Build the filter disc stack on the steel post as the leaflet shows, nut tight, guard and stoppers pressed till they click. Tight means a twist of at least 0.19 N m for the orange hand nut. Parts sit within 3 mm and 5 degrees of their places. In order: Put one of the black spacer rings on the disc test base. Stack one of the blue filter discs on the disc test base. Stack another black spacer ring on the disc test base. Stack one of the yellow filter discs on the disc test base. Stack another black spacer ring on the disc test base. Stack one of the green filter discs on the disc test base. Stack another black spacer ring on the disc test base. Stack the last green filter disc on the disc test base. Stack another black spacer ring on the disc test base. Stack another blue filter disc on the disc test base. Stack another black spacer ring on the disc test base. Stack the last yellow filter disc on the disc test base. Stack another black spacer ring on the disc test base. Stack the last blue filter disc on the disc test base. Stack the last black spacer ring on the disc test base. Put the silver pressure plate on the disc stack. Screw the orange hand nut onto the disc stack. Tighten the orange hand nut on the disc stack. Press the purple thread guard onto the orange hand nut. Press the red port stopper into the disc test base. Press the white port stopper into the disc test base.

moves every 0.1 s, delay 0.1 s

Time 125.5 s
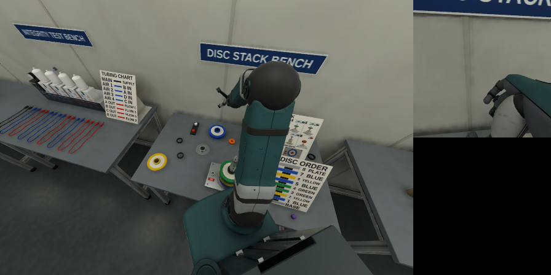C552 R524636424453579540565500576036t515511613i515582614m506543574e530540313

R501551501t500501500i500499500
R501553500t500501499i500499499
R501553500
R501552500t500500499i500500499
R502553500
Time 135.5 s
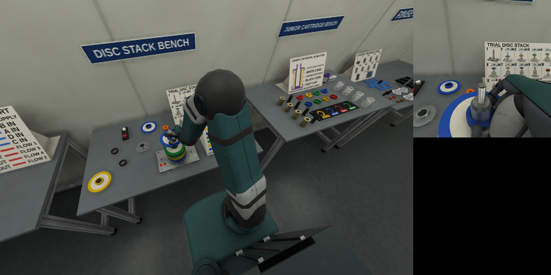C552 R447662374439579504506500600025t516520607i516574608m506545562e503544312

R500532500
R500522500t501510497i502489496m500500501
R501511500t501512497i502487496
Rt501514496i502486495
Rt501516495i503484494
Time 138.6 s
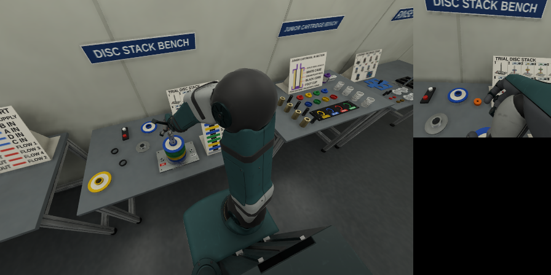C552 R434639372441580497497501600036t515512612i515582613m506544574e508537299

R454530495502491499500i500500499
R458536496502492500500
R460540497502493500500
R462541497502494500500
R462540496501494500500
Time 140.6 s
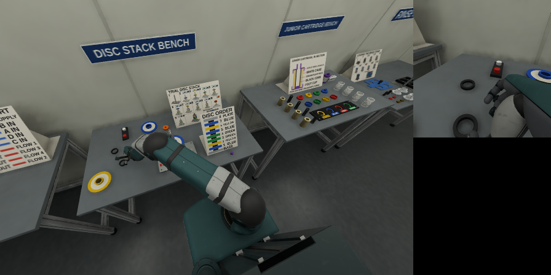C552 R363702363442579479466500594035t515512611i515581612m506544574e458598318

R491511497500499500500
R483521493500498500500
R483526493500498500500
R488523496t500502498i500499499
R494516498t500503500i501497500
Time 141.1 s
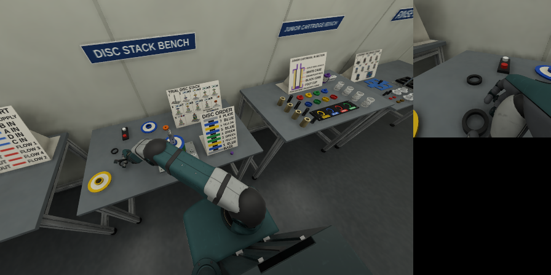C552 R357710361443579477463500593035t515512611i515581612m506544574e455610316

R498508499500500500500t501504496i501496496
R500504500t500501500i500498499
Rt499504500i500496499m500500498
R501502500t500507499i501493498m500500497
Rm500500497
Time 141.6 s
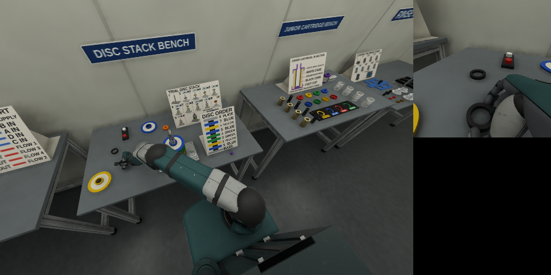C552 R356713361443579477463500593028t517516609i516576609m506544573e455613316

Rt499508497i501493497m500500497
Rt499508496i501494497m500500497
R501496501t499507497m500500497
R502485501m500500497
R509474501m500500497
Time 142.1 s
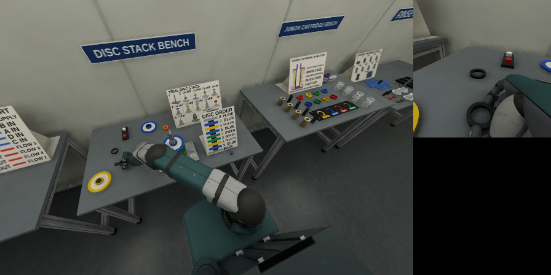C552 R356713361443579477463501593026t516518607i516575607m506544568e455612316

R522469502500502500500
R532467504500503500500m500500497
R535467505500503500500
R533470504500503500500
R528475503500503500500t501507498m500501499
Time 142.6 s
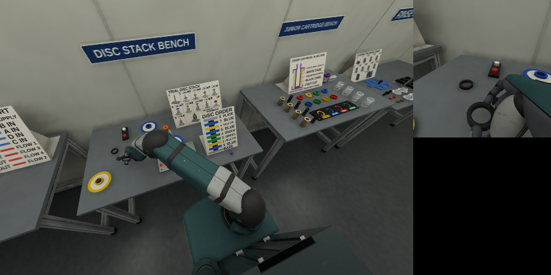C552 R369696363442579480467500594026t516518607i516575607m506544564e461587317

R519483502
R508492500
R502498500
R500500500499500499500
hold
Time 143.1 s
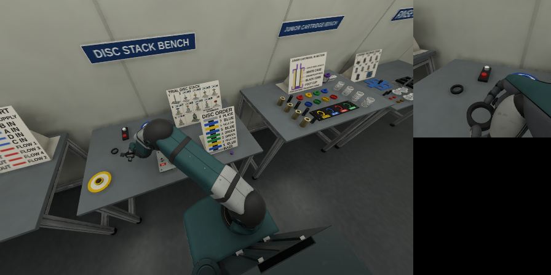C552 R376690363441579481469500595026t517518607i516576607m506545563e464581317

hold
hold
R514488502500501500500
R529476504500503500500
R540466505500505501500
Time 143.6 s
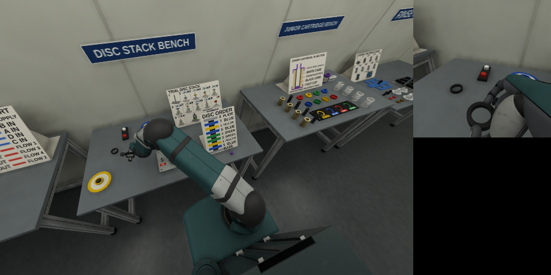C552 R378689364442579481470500595026t517518607i516576607m506545563e466579317

R543464505500505500500
R543463506500505500500
R544463506500505499500
R544462506500506499500
R543462506500506500500
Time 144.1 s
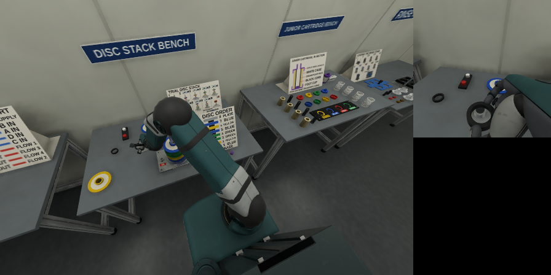C552 R402668367440579488480500598026t517518607i516576607m506545563e483555313

R543461506500506500500
R543461507499507499500
R542459506499507499500
R541459506500507499500
R542460506500507500500
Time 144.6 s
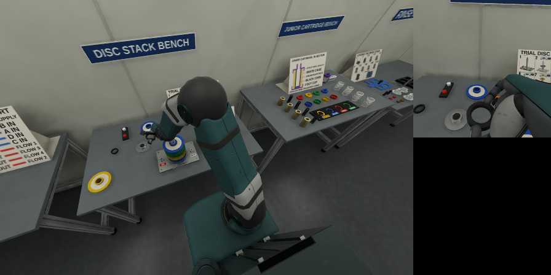C552 R423647371438579495491500600026t517518607i516576607m506545563e503540303

R545465506500508500500
R546484506500508499500
R544504506500508499500
R529522505
R512531503
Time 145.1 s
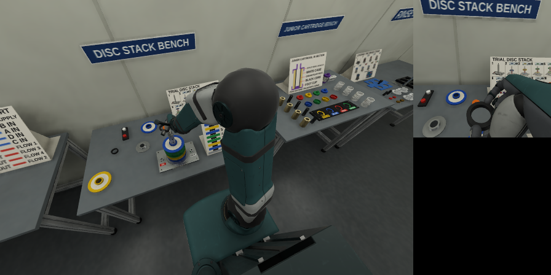C552 R445639374438578503505500600026t517518607i516576607m506545563e514535296

R503530502500501500500
R501525501
R501523500
R501526500
R500535501
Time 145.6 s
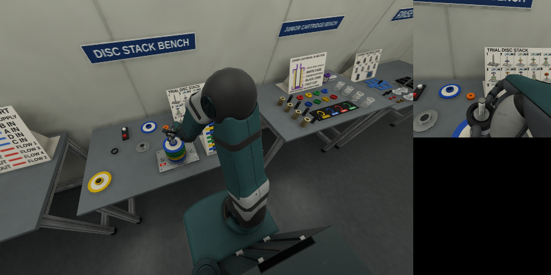C552 R447653374438578504506500600026t517518607i516575607m506545563e507540307

R500541501
R500536501
R500525500
R500512500
hold
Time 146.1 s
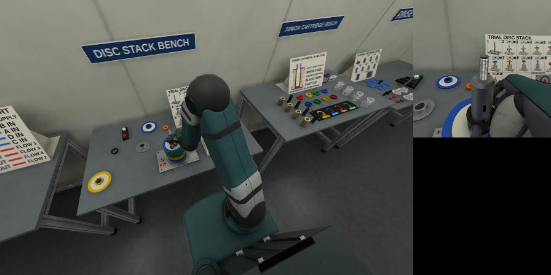C552 R447670374438578504506500600026t517518607i516576607m506545563e499549317

hold
Rt500505499i500495499
R500498500t500502500i500498500
R500496500t499499500i500501500
R502493500t500497501i500503501
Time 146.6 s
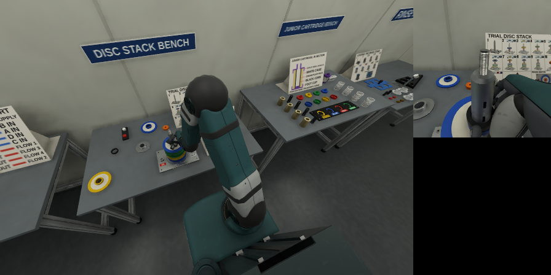C552 R447669374438578504506500600027t516518607i516576607m506545563e499548317

R510483499500501500500t499495504i499505505
R518471499500503500500t499494506i499506507m500499505
R521460498500503499500t499496504i499503504m500500506
R517454498501501498500m500500506
R507449498503498497500m500500506
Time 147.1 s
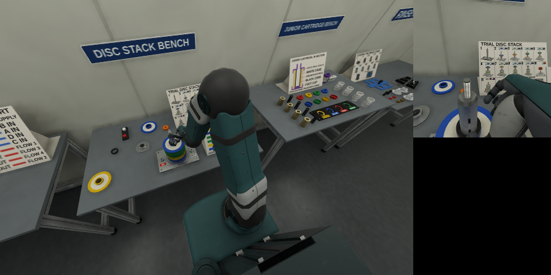C552 R454653373439579507509499600037t515511613i515582614m506545569e510538304

R495448498503495496500t500501499i500500499m500499505
R475460495502491496500
R457476493501489497500t500500499
R446495491500488498500m500500501
R444508489499489499500i500499499
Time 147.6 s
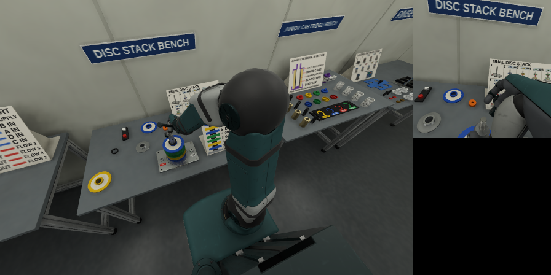C552 R440637371443582500494495600035t515512611i515582613m506543574e514534294

R445517487499489499500
R446521486500490500500
R447525485501490501500
R449527483501491502500
R451529482501491502500
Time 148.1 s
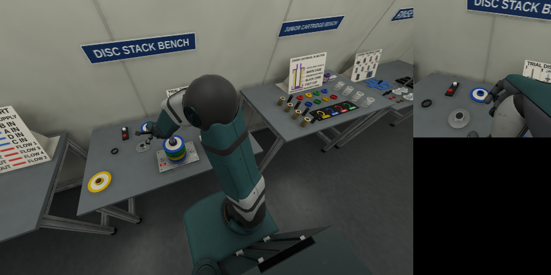C552 R413648364445583490476495597035t515512611i515581612m506544574e497542303

R453531482502492502500
R453533482501492503500
R454533481501493503500
R455533481500493502500
R455533481500494502500
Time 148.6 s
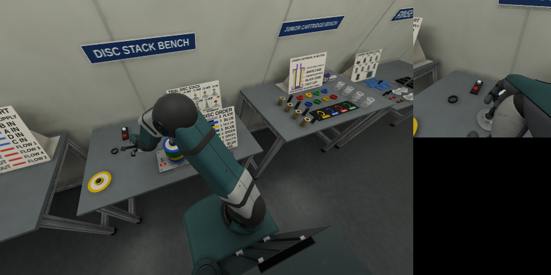C552 R389664354444582484463493592035t515512611i515581612m506544574e478556308

R454533481499494502500
R455532481498495501500
R456532480498495501500
R455533480498495501500
R455533481498496501500
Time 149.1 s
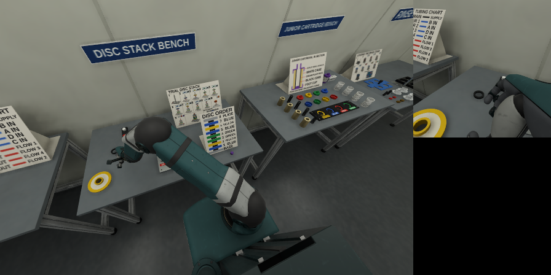C552 R368678345445581477455495589035t515512611i515581612m506544574e465571308

R455533481497497501500
R456532481497497501500
R457532482497497500500
R463528484498497500500
R471523487498498501500
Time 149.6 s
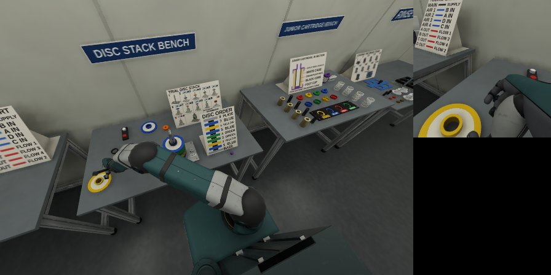C552 R343696334448580469448499586035t515512611i515581612m506544574e451599304

R484513493
hold
hold
R501501501500500500500
hold
